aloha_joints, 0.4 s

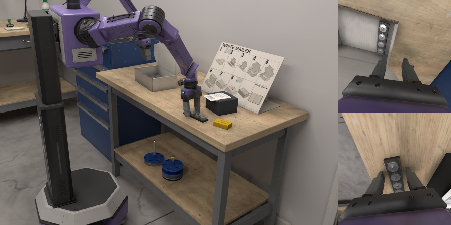R joints 123 51 15 98 -67 -51 121, 475 -425 18, 3 -14 -99, 97 25 0, 58. L joints 143 0 7 109 -4 -29 28, 508 198 132, 15 -1 -99, -10 99 -3, 42. Torso joints 770. Base. Camera -316 -1701 670, 42 81 -40, 89 -45 2
[2.491, 0.006, 0.130, 1.904, -0.063, -0.514, 0.492, 0.45, 2.148, 0.882, 0.261, 1.711, -1.161, -0.896, 2.114, 0.62, 0.770, 0.000, 0.000, 0.000]

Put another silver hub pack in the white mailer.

[2.370, 0.260, -0.008, 1.694, -0.064, -0.594, 0.378, 0.45, 2.145, 0.882, 0.263, 1.708, -1.160, -0.896, 2.112, 0.62, 0.770, 0.000, 0.000, 0.000]
